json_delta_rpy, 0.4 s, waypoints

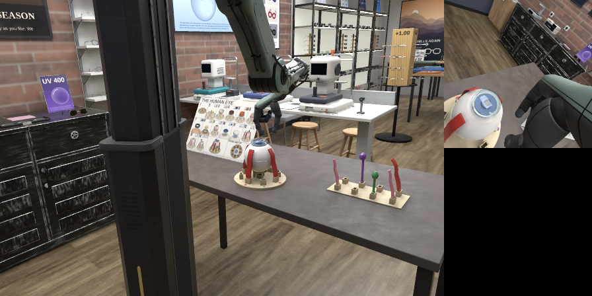R 124 578 998, 4 0 -100, -100 9 -4, 21, tips 19 28 149, 20 84 151, 8 52 89, -13 48 79. Base. Camera 225 -720 1314, -21 93 -29, 98 21 -4

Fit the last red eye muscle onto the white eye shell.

{"arm": {"position": {"x": 93.8, "y": -7.9, "z": 9.8}, "rotation": {"roll": -1.4, "pitch": 0.3, "yaw": -24.8}, "thumb": {"thumb_x": 0.2, "thumb_y": 0.1, "thumb_z": 0.0}, "index": {"index_x": -0.3, "index_y": -0.5, "index_z": -0.1}, "middle": {"middle_x": -0.1, "middle_y": 0.2, "middle_z": 0.2}, "ring": {"ring_x": -0.1, "ring_y": 0.7, "ring_z": -0.8}}, "base": {"forward": 0.1, "left": 0.0, "turn_left": 0.0}}
